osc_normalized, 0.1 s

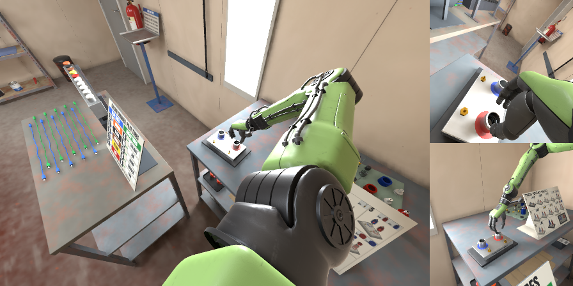R 359 -583 941, 0 0 -100, 98 -17 0, 37, tips 15 21 125, 24 73 125, 6 73 125, -10 40 66. Base. Head -52 50. Camera 98 -62 1589, 39 -51 -77, -79 -61 0

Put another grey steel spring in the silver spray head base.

[0.005, -0.008, 0.074, 0.006, 0.003, 0.003, 0.23, 0.000, 0.000, 0.000, 0.000, 0.000, 0.000, 0.000, 0.000, 0.000, 0.000, 0.000, 0.000, 0.000, 0.000, 0.000, 0.000, 0.000]
